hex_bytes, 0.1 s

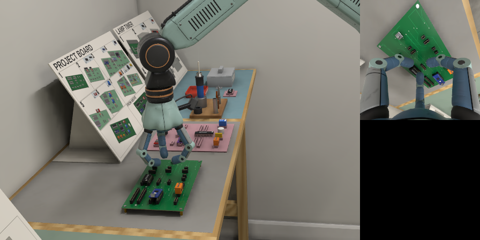R -68 452 928, -1 100 -1, 16 -1 -99, 30, tips 0 -23 132, 20 11 133, -20 12 132. Camera 1354, -3 36 93, 100 8 0

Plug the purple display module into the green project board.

86B711808806802708CAC800800800800800800800800800
